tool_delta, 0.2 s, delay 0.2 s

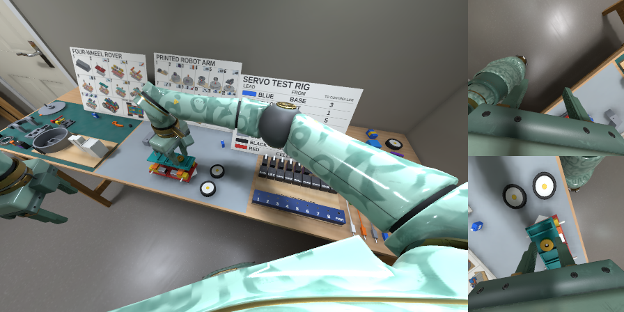R -183 419 326, 0 100 0, -42 0 -91, 36. L -432 390 151, 0 100 0, -27 0 96, 69. Base. Camera 534, 0 78 62, 100 0 0

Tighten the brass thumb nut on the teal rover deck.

R500500500500500403500 L500500500 B500500500
